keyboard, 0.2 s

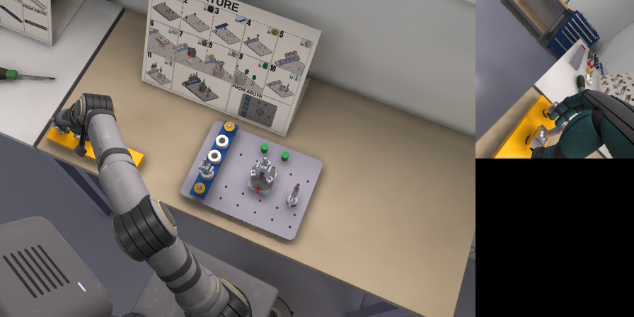R -382 1051 491, 1 100 0, -89 0 45, 42, tips 13 12 105, 18 67 105, 4 67 106. Base. Camera 1126, 1 93 38, 100 -1 0

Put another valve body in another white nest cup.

> a1 f5 e1
